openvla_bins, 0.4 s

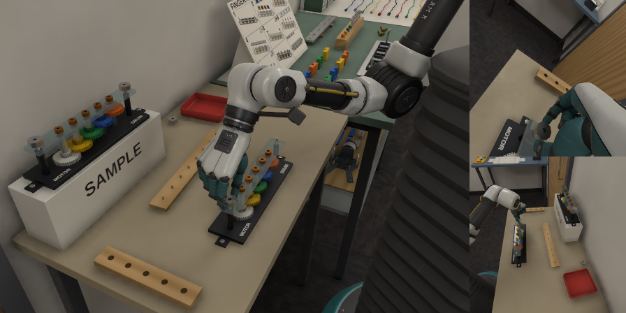R -11 81 764, 0 80 60, -53 51 -68, 14, tips 14 26 125, 15 65 126, 6 45 69, -10 41 62, -22 41 56. Base. Camera 608, 0 -81 -59

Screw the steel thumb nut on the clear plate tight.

128 128 128 128 128 128 28 115 134 128 141 122 128 128 128 128 128 128 128 128 128 128 128 128 128
